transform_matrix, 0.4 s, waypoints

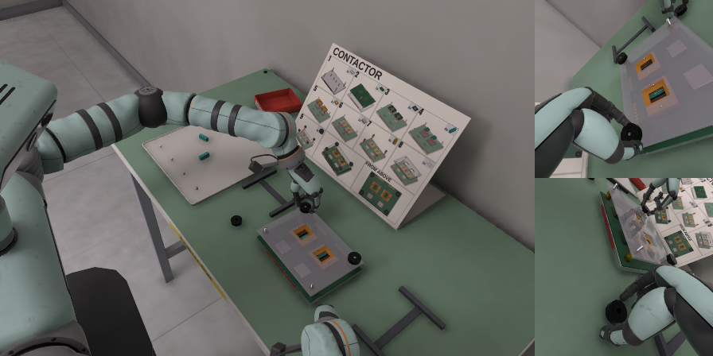R 476 -238 873, 0 0 -100, 70 71 0, 26, tips 13 13 104, 13 66 106, 6 36 62. L 615 20 918, 0 1 -100, -42 91 1, 11, tips 13 -22 104, 13 -55 105, 5 -37 56. Base. Camera 211 -488 1647, 36 61 -70, 86 -51 0
right matrix: -0.713 0.701 0.000 0.476 0.701 0.713 0.003 -0.238 0.002 0.002 -1.000 0.873; gripper: 0.026; thumb: 0.013 0.013 0.104; index: 0.013 0.066 0.106; middle: 0.006 0.036 0.062
left matrix: -0.909 -0.418 0.005 0.615 -0.418 0.909 0.012 0.020 -0.009 0.009 -1.000 0.918; gripper: 0.011; thumb: 0.013 -0.022 0.104; index: 0.013 -0.055 0.105; middle: 0.005 -0.037 0.056
base: 0.000 0.000 0.000

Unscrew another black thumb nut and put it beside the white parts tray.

right matrix: -0.713 0.701 -0.001 0.476 0.701 0.713 0.003 -0.238 0.003 0.002 -1.000 0.873; thumb: 0.013 0.012 0.104; middle: 0.006 0.036 0.061
left matrix: -0.317 -0.949 -0.003 0.615 -0.949 0.317 0.006 0.020 -0.005 0.005 -1.000 0.917; gripper: 0.000; thumb: 0.014 -0.035 0.101; index: 0.015 -0.042 0.101; middle: 0.005 -0.037 0.054
